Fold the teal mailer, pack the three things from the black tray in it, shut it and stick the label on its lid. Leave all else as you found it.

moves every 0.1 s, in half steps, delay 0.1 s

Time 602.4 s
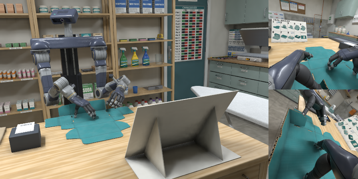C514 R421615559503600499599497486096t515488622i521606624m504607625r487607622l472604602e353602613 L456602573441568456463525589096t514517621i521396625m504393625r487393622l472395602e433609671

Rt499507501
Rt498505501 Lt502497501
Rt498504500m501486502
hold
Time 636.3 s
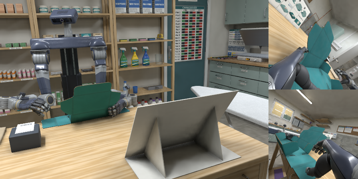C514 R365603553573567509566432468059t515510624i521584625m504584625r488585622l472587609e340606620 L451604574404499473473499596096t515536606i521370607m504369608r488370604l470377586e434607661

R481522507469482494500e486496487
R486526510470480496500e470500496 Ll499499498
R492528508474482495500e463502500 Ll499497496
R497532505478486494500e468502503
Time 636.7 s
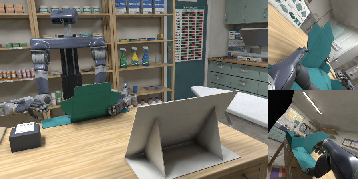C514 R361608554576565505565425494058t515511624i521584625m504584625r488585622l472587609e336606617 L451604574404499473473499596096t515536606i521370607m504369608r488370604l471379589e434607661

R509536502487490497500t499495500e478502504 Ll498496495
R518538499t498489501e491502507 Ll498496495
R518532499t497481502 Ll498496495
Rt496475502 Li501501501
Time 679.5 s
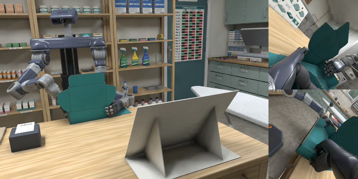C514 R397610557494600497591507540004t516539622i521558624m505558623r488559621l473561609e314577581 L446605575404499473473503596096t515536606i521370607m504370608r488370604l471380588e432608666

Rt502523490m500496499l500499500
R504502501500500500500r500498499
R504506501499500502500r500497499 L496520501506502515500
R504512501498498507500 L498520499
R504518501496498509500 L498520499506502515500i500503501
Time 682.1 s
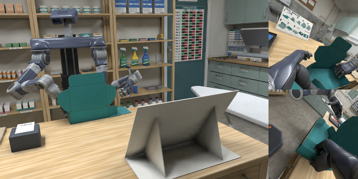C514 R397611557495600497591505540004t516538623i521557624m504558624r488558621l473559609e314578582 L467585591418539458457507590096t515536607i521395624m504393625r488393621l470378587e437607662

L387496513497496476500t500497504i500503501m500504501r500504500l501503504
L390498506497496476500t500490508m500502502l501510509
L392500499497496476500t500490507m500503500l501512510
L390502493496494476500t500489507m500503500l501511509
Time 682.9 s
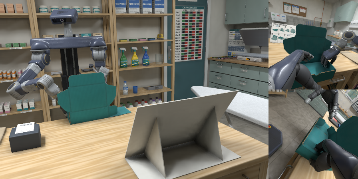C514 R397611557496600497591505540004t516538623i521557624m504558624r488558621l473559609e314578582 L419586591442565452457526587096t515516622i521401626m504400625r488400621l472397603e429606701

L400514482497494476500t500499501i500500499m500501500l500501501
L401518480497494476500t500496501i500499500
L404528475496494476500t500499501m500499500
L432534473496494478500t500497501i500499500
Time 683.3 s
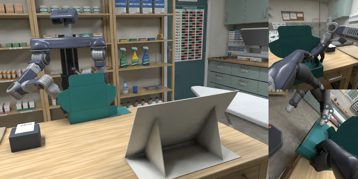C514 R397611557496600497591505540004t516538623i521557624m504558624r488558621l473559609e314578582 L397590587456574449460535585092t515509624i521402625m504401625r488400621l472401605e434608695

L477536475497496482500t500499500
L502528485499498488500
L507512494
hold
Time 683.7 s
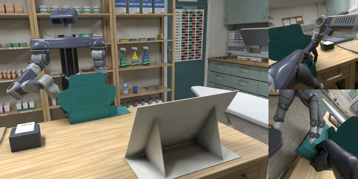C514 R397611557496600497591505540004t516538623i521557624m504558624r488558621l473559609e314578582 L389598581468578446463542583090t515505625i521401625m504401625r488400621l472400605e434609687

hold
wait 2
L502500501
L505500503
Rm500496498
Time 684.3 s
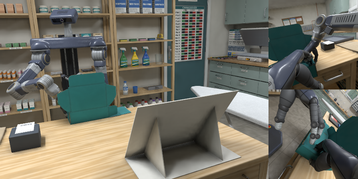C514 R397611557496600497591505540004t516538623i521557624m504558624r488558621l473559609e314578582 L389598581468578446463542583090t515506624i521401625m504401625r488400621l472400605e434609687

hold
hold
R502508501t503520492i499490496m501495498r500497499 L501510496
R504510501500498500500t503523490i499488496 L501520489
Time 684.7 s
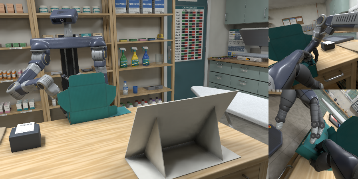C514 R397611557496600497591505540004t516538623i521557624m504558623r488558621l473559609e314578582 L390598581468578446463542583090t515506624i521401625m504401625r488400621l472400604e434609688

R502510501501498502500t504525489i499487495m500494498l500499500 L502522491
R503512503t503525489 L503520497
R503516503499500502500 L504520499
L502518501
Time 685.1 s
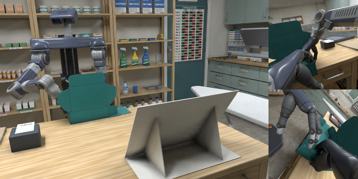C514 R398611557495600496591506541004t516538623i521556624m504557623r487557621l473558609e314577581 L390603579468578446463542583090t515506624i521401625m504401625r488400621l472400604e434609689

R501516502t503526488i499489496m501496499 L501514502
L500514500
R502516501 L502512499
L502510499i498504501
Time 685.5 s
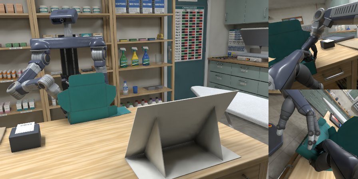C514 R398611557494600495591507541004t516538623i520556624m505557624r487557621l473558609e314577581 L390605579468577445463543582092t515506624i523397624m504401625r488400621l472400604e435608691

hold
Li497506502
Rt502524489i500489496 L502510499i497507502
Rt502522491i500491497m500497499 L503514503
R502514501t502520492i500492497 L502520508i497508502
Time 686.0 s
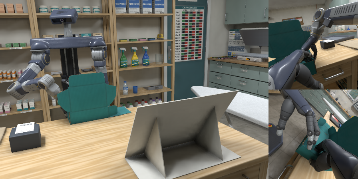C514 R398611557494600495591507541004t516538623i520556624m505557624r487557621l473558609e314577581 L390605579468577445463544582092t515506624i522397625m504401625r488400621l472400604e435608691

Rt502519492m500498499 L503524510i496509502
Rt502518493i500493498r500499500 L503528510i495512502
Rt501517493 L502530508i495514503l500501501
R502514501t501517494 L500530508i494517503
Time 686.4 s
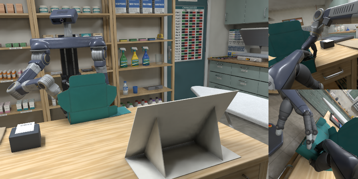C514 R398611557494600496591507541004t516538623i521557624m505558624r487557621l473558609e314577581 L390606581468576444464545581095t515506624i524392623m504401625r488400621l473398604e435608694

Rt501516494r500498499 Li494520504
L501526504i493522504l499503502
Ri500493498m500498500 Li493524504
Ri500494498 Li493525504l498503501
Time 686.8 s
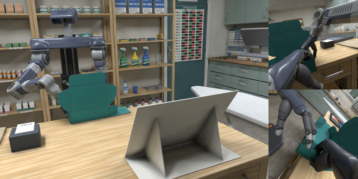C514 R398611557494600495591507541004t516538623i521557624m505557624r487557621l473558609e314577581 L389607581469576443464546581095t515506624i523392623m504401625r488400621l473399604e435608694

Rr501499500 Li493527505
Li494528504l498503502
Li494530505l498501501
Li494532504
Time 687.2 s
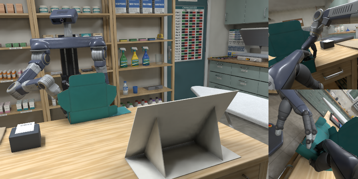C514 R398611557494600495591507541005t516538623i521557624m505558624r488557621l473558609e314577581 L389606581469576443464546581094t515506624i522393623m504401625r488400621l472401605e435608694

R502512499506500500500t502520492i499491497m500497498r500498499 L503516503i494532504l499502501
R501512498515500500500m500496498 L505492503i494533503l500501500
R503512497518500499500t502521491i499491496 L506478500516496500500t500493500i497511503m500507500r500508500l501498499
R503510497520502499500 L505480496523494494500t500488500i501507500m500512500r500513500
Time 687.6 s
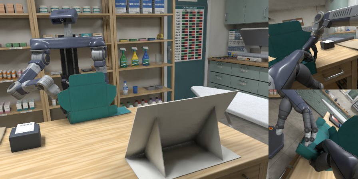C514 R398611557494600502591504541004t516538623i521557624m504558624r488557621l473558609e315577581 L390603581469577444463544582087t515506624i518406626m504401625r488400621l471403606e435608693

R502508499522502498500 L498482492528494490500t500489500i504505499m500512500r500513500l501496498
R502508499522500498500 L498480486530494488500t500490500i503504499m500512500r500513500l500494497
R502506499518500499500 L500480485531494485500t500490500i501507499m500505500r500505500
L503478487529494484500t500496500i500508500m500505500r500505500
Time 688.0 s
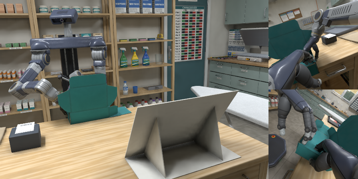C514 R398611556495598517591498541004t516539622i520558624m504558624r488557621l473558609e318576579 L391600579478589460462530587063t515492625i521413626m504416626r488416621l472397603e432609676

L503478487527494486500t500497500i500503500m500504500
L502478485527492486500t500502500m500501500
L501486487523494487500t500494499i500502499m500501499
R501508504501500502500 L502504491t500499500i500502500m500501500r500501500l500502501
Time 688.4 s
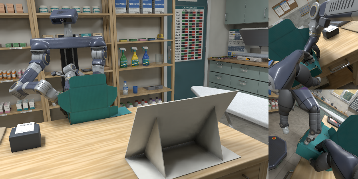C514 R398611556495598519591497541004t516539622i520558624m504558624r488557621l473558609e319576579 L391596576490597478459516590056t515489625i521417626m504419626r488419621l472395602e426605655

R501508504499500504500 L503518495t500496500i500502500m500503500l500508504
R503510503500500506500t501519492i500489496r500499500 L502522499500500500500t500488499i500507500m500505500l501514507
R503512503 L501518502t500497500i500502500m500501500l500501501
R501512504499500504500 L501522504t500502500i501500500m500499500l500514504
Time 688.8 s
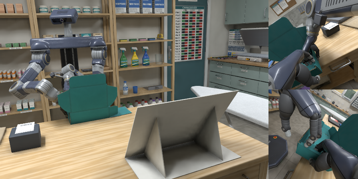C514 R398612556492598518591500542004t516539622i521558624m504558624r488558621l473558609e320575579 L392598575492598480459515590044t515480624i521420625m504422625r488420621l472404607e425604652

R501514504 L501528504
L503532503i500501500
L502534501l500504500
R501512502502500501500 Li500502501l500503500
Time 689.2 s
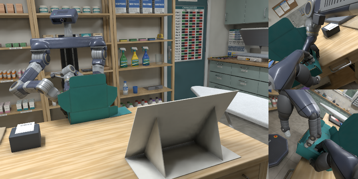C514 R398612557491598517591502541004t516539622i521558624m504558623r488558621l473558609e320575578 L392599575492597477459518590050t515485624i521419625m504421625r488420621l472415609e426605654

L502532501
Li500502501
Li500503501
Rt501515494i500492497m500497499
R501510504t501513496i500493498 L502534501i499503502
Rt500511497i500494498m500498500 L502538501
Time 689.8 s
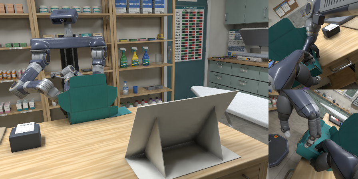C514 R398612557490598517591502541004t516539622i521558624m504558624r488558621l473558609e320575578 L392599575492597476459519589050t515485624i521420625m504421625r488420621l472418609e426605654

R501508502t500510497r500499500 L502540499i499503502
Rt500509497i499495499m500499500 L502544499
L504548501
Rt501508498i500496499
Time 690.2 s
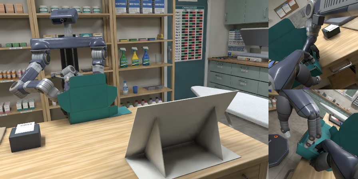C514 R398612557490598517591502541005t515538623i521558625m504558624r488558621l473558609e321575578 L392599575492596475459520589050t515485624i521421626m504421625r488420621l472418609e426605655

L502548501
hold
Li500502500
hold
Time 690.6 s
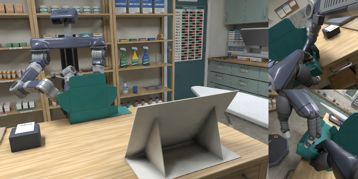C514 R398612557490598517591502541005t515537623i521558625m504558624r488558621l473558609e321575578 L392599575492596474459521589050t515485624i521420626m504421625r488420621l472418609e427605656

hold
R500506500501500498500t500504499i500498500m500499500
R498504501503500497500t500501500i500499500m500499500r499500500 Li499503501
R500504500503500497500t500499500i500501500m500501500r500502500l500502500
Rt500497500i500503500m500503500r500503500l500503500
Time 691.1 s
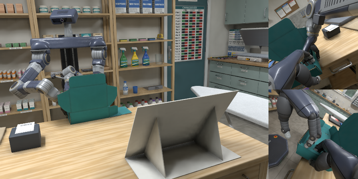C514 R398612557491598517591501541006t515537624i521558625m504558624r487558622l473558609e320575578 L392599575492596474459520589050t515485624i521420625m504421625r488420621l472418609e427605656

R499502498t500497500i500504500m500504500r501504500l500504500
Rm500503500r500503500l500503500
Rt500497500m500502500r500504500l500505500 Li499504502
Rt500497500i500502500l500505500
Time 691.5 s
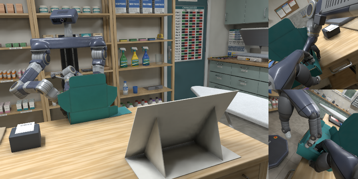C514 R398612557492598518591500541013t515534624i521562625m504562624r488561622l473562609e320576579 L392599575492596474459520589050t515485624i521420625m504421625r488420621l472418609e427605656

Rt500497500m500502501
Rt500497500r500501500
R501504496 Li500504501
R500504494
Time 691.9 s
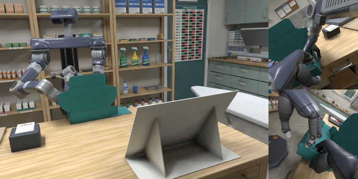C514 R398612557492598518591500541018t515530624i521564625m504564625r487564622l473567609e320576579 L392599575492596474459521589050t515485624i521420626m504421625r488420621l472418609e427605656

hold
hold
hold
Rt501501500r500498500l499498500 L501534502
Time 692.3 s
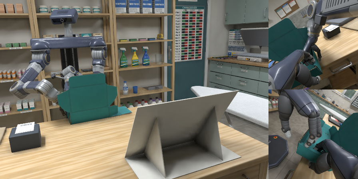C514 R398612557492598518591500541019t515529624i521564625m504564625r487565622l473567609e320576579 L392599575492596474459521589050t515485624i521421626m504421625r488420621l472418609e427605656

Rt501507498i500497499m500498499 L499518504i499504500
Rt500502500i499500500m500499500l500498500 L499502504
Rt501508498i500496499m500498499 L500486506
Rt501512496i500494498m500497499 L499470511
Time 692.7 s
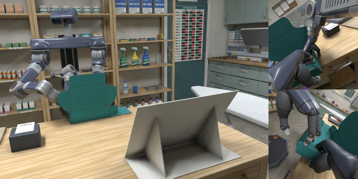C514 R398613556492598519591500541015t515533623i521562625m504563625r487563622l472565609e320576579 L392598575492598480459516590049t515485624i521422626m504421625r488420621l472418609e426605653

Rt502515495i500492498m500496499 L497462511i500499499
Rt501510497r500496500l500496500 L498476509i500497499
Rt500503500i499496499m500499500 L499492504
Ri499495499m500498500r500495500l500495500
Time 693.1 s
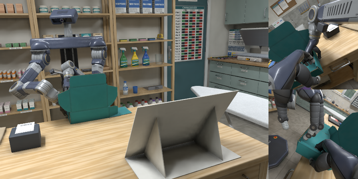C514 R398612556492598518591500541006t516540621i521560624m504560624r487561622l473563609e320576579 L391592577492598481459514590049t515485624i521422625m504421625r488420621l472418609e424602648

Rt500501500i500497500
Rt500501500i500498500m500499500r500499500l500498500
Rt500499500i500499500l500498500
R501498504t500499501 L501500504
R500498508t499498501i501500500e495494497
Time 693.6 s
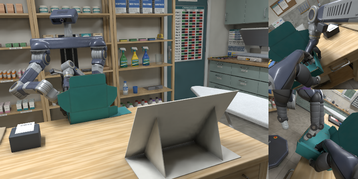C514 R398612556492598518591500541008t516537623i521559625m504560625r487559622l473558609e320576579 L391592577492598482459514590049t515485624i521421625m504421625r488420621l472418609e424602648

Rt500498501i500501500r500499500e495496497 L501500504
Rl500499500
Rt500498500i500502500m500502500r500504500l500505500
Rt500498500l500507500
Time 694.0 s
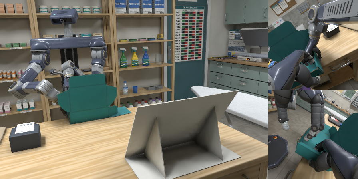C514 R398612557492598518591500541010t515535624i521560625m504560624r487558622l473557609e319575578 L391593577492598482459514590049t515485624i521421625m504421625r488420621l472418609e424602648

Rt500497501m500503501 L505498505
L531480523
L499500502
R501498504
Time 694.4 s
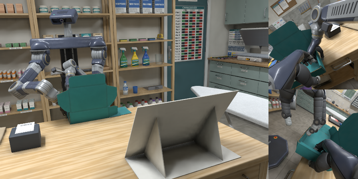C514 R398612557492598518591500541016t515532625i521562625m504562625r487562622l473564609e319575578 L394590579491598481459514590049t515485624i521421625m504421625r488420621l472418609e424603649

hold
hold
hold
L520490511
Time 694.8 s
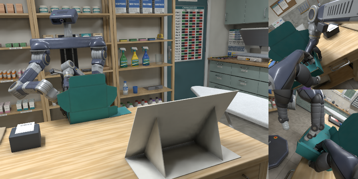C514 R397612557492598518591500541016t515531625i521562625m504563625r487562622l473564609e319575578 L391592577492598482459514590049t515485624i521421625m504421625r488420621l472418609e424602648

L535482521499500498500
R500500500 L540478526
Rt500496500i500504501m500503500r500504500l500504500 L544476525500500500500
Rt500494500i500506501m500506500r500506500l500506500 L568476521500500508500
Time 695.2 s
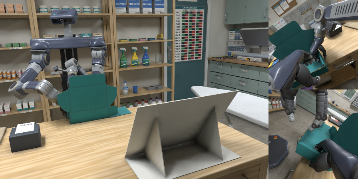C514 R397612557492598518591500541016t515531625i521562625m504563625r487563622l473565609e319575578 L398589581492598481459514590049t515485624i521421625m504421625r488420621l472418609e425603649

R501496502i500506500 L593480520498498517500t500496500i500504500m500504500r500504500l500504500
R503488503493504498500 L606490514498498521500t500495500i500502501m500501500r500505500l500505500
R502476506486508494500 L610498509496500522500t501485498i500507500m500504499
R498456515476506490500 L609498505496500522500t500497500i500501500m500501500
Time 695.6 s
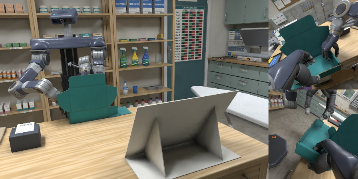C514 R398610557494599515592500539027t515526625i521568625m504568625r487568622l473570609e318575579 L418585584480596480457510590044t515482624i520423625m504423625r488424621l472422609e430605655

R497436519472502489500t500502499r500499500l500499500 L609494505496500522500t500489498i500507499m500505499
R498428515481500493500i500498500m500498500 L611498505498500521500t499506501i501499500m500501501
R500432506493500498500t500501500e495470483 L611504505498498521500
R501458502 L610506501496498522500
